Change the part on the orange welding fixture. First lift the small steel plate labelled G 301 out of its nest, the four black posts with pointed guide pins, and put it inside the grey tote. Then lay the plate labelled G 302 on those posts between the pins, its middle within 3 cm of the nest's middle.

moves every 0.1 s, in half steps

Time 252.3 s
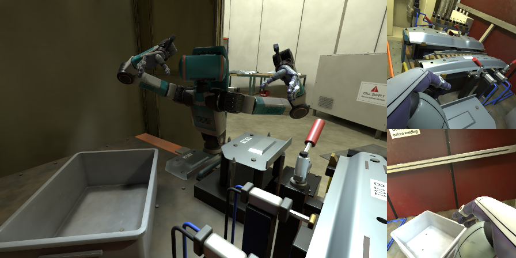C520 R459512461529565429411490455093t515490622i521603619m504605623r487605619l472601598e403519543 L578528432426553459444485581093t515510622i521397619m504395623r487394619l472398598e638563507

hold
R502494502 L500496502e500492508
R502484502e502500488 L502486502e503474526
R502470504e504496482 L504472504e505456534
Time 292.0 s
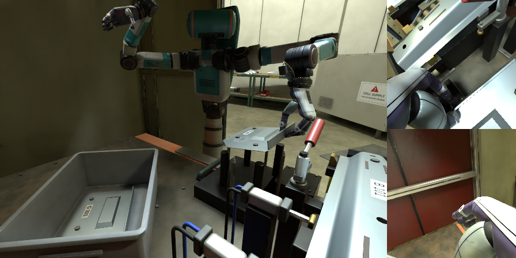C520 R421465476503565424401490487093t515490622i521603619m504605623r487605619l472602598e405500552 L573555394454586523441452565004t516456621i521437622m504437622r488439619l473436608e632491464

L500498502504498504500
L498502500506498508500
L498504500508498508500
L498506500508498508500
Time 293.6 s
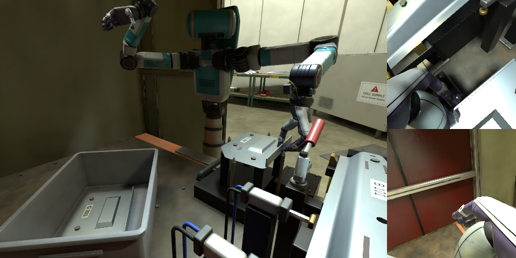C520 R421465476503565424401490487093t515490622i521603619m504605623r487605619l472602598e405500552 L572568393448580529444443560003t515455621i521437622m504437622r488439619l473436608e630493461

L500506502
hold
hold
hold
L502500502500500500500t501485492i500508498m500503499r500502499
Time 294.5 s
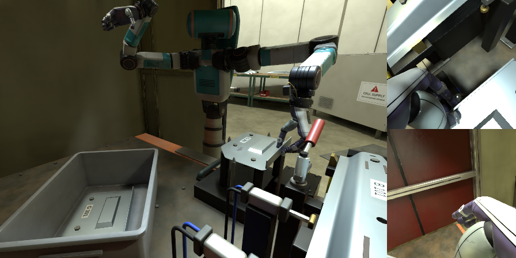C520 R421465476503565424401490487093t515490622i521603619m504605623r487605619l472602598e405500552 L573568394448581528444443560007t516457621i520435622m504435622r487438619l473435608e630493461

L502488504t500500499m500499500r500498500l500498500
L504472504t500505499i500495500m500496500r500495500l500495500
L502454506498500498500t499515500i500489500m500491500r500491500l500492500
L500440508488498492500t499522501i500485501m500488500r500490500l500491500
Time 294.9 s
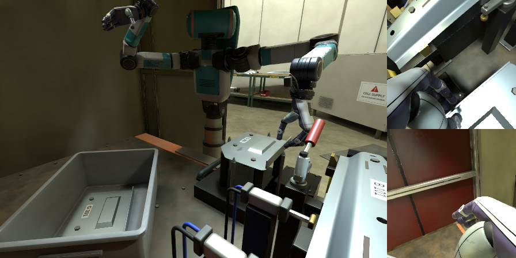C520 R421465476503565424401490487093t515490622i521603619m504605623r487605619l472602598e405500552 L573561395449582526443445561023t515466621i520427622m504428622r487431619l473428608e631491463

L496434510480496484500t500520501i500485501m500487500r500488500l500490499
L494442512476494481500t500516501i500487500m500488500r500488500l499489498
L494456512474494481500t500513501i501488499m500489501r500488500l499488497
L494466510472496479500t500512500i501488498m500489500r500489500l499489497
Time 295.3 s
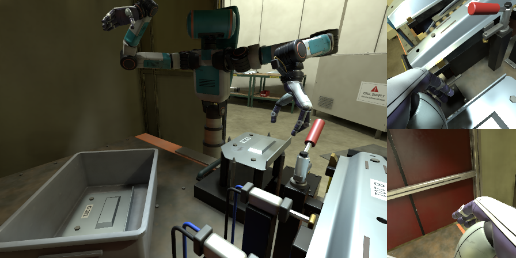C520 R421465476503565424401490487093t515490622i521603619m504605623r487605619l472602598e405500552 L572549396461592507434467567060t515487622i521410622m504413623r487416619l472414605e633487467

L492470510472496479500t500512500i500489498m500489500r500489500l500490497
L492474512472494481500t500508500i500494499m500493500r500494500l500495498
L492476510472494481500m500498500r500497500
L492476510472494479500i500501500m500501500
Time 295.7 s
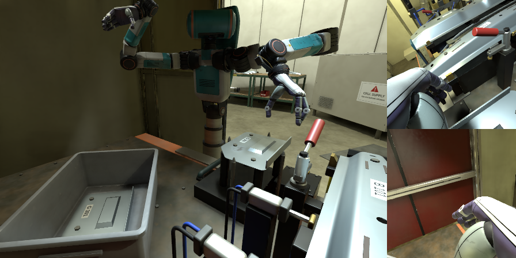C520 R421465476503565424401490487093t515490622i521603619m504605623r487605619l472602598e405500552 L571544398476596485428493569077t515496622i521402621m504405623r487409619l472408603e633486467

L492476510472494479500i500502501m500503500
L490478510472494481500i500502501m500503500l500501500
L492478510474496481500i500503501
L492480510476496481500l500501501
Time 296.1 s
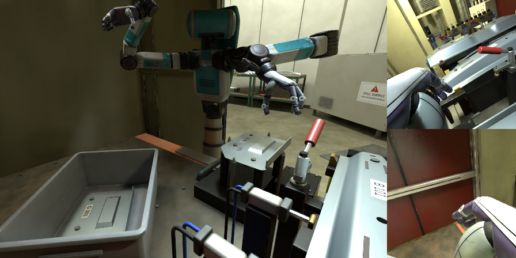C520 R421465476503565424401490487093t515490622i521603619m504605623r487605619l472602598e405500552 L570538400492593464426518565075t515496622i521405622m504408623r487408619l472409603e630489462

L494480508476494483500i500503501l500502501
L496486506482496488500
L496492504490498492500i500503501l500499500
hold
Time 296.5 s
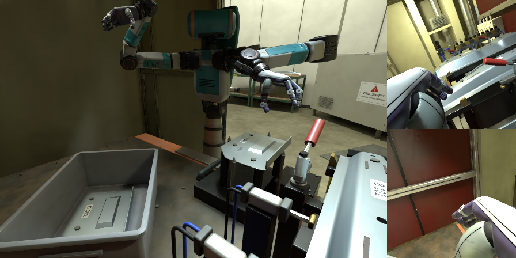C520 R421465476503565424401490487093t515490622i521603619m504605623r487605619l472602598e405500552 L569535401501589454426532560073t515496622i521408622m504408623r487408619l472409604e628493458

hold
hold
hold
hold
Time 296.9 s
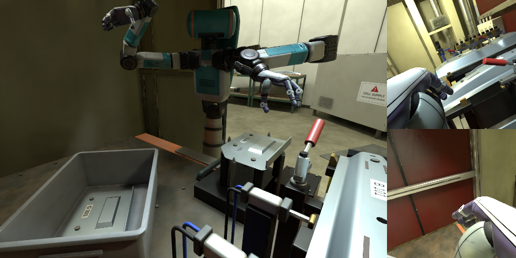C520 R421465476503565424401490487093t515490622i521603619m504605623r487605619l472602598e405500552 L569536401501589454426532560072t515496622i521409622m504408623r487408619l472408603e628493458

hold
hold
hold
hold
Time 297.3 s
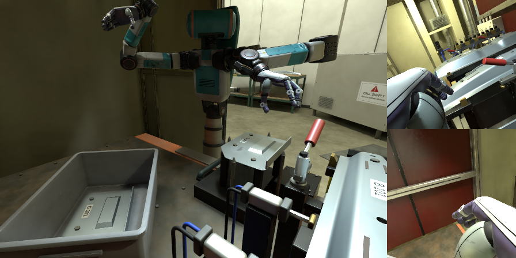C520 R421465476503565424401490487093t515490622i521603619m504605623r487605619l472602598e405500552 L569536401501589454426532560072t515496622i521409622m504408623r487408619l472408603e628493458

done
